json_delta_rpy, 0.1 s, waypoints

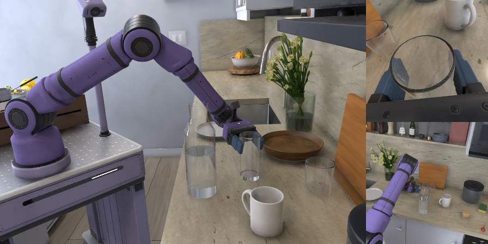R 760 423 116, 90 -33 -27, -34 -94 1, 62. Camera 1348 -311 511, -74 59 -31, 64 77 -6

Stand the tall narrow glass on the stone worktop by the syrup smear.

{"arm": {"position": {"x": -0.3, "y": 0.2, "z": 9.7}, "rotation": {"roll": 0.0, "pitch": 0.1, "yaw": 0.8}, "grip": 0.56}}
